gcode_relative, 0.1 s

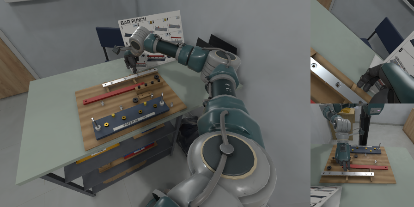R 620 -447 903, -1 1 -100, 96 -28 -1, 41, tips 15 19 124, 24 75 126, 6 75 125, -10 40 66, -22 39 59. Base. Camera 105 -63 1348, 43 -48 -76, -75 -67 0

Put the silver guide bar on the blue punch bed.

G91 G1 X5.8 Y-0.7 Z-13.1 A0.4 B0.1 C-1.1 S40.9
